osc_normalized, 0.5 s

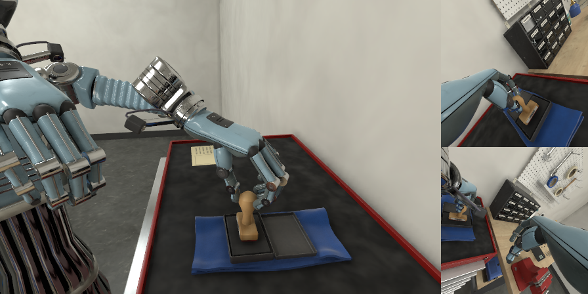R 557 -11 1154, 0 0 -100, 100 1 0, 39, tips 16 62 127, 25 117 127, 7 118 127, -11 118 122, -28 120 107. L 664 211 1061, 4 1 -100, -96 -28 -4, 23, tips 17 -69 128, 26 -109 128, 6 -108 129, -11 -99 122, -27 -102 106. Camera 867 -100 1305, -59 71 -39, 77 63 -2

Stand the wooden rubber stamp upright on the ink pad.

[0.000, -0.001, 0.000, 0.000, 0.000, -0.001, 0.28, 0.000, 0.000, 0.000, 0.000, 0.000, 0.000, 0.000, 0.000, 0.000, 0.000, 0.000, 0.000, 0.000, 0.000, 0.000, 0.005, 0.001, -0.015, 0.000, 0.000, -0.001, 0.86, 0.002, 0.003, 0.004, -0.002, 0.001, 0.006, 0.000, 0.002, -0.005, 0.000, 0.000, 0.000, 0.000, 0.000, 0.000]
